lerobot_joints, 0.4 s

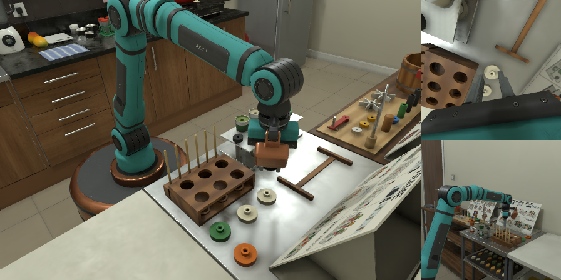R joints 15 17 85 0 78 55, 801 -197 92, -1 0 -100, 94 34 -1, 31. Camera 997 -751 570, -46 69 -56, 85 52 -5
{"j1.pos": 14.9, "j2.pos": 17.2, "j3.pos": 85.3, "j4.pos": -0.1, "j5.pos": 77.7, "j6.pos": 55.3, "grip.pos": 28}

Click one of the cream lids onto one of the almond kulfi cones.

{"j1.pos": 16.5, "j2.pos": 18.6, "j3.pos": 87.0, "j4.pos": -0.2, "j5.pos": 73.9, "j6.pos": 53.7, "grip.pos": 28}
